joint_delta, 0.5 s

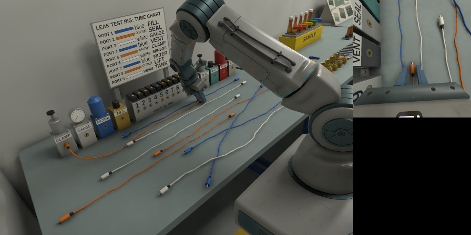R joints -19 52 -38 90 6 43 82, 624 -146 870, -2 -42 -91, -100 3 0, 23. Torso joints 510. Base. Camera -41 506 1353, 68 -51 -52, -65 -75 -12

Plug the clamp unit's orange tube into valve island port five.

R500504502500501496501477 B500500500
